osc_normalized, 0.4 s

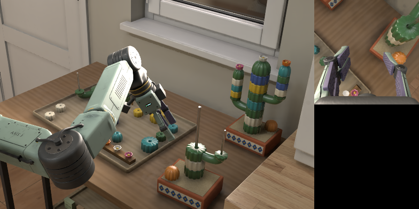R 650 -303 152, 34 -38 -86, -73 -69 1, 69. Base. Camera -208 -955 860, 67 54 -50, 64 -77 3

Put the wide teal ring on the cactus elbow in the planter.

[0.180, 0.472, -0.231, 0.009, -0.002, -0.004, -0.15, 0.000, 0.000, 0.000]
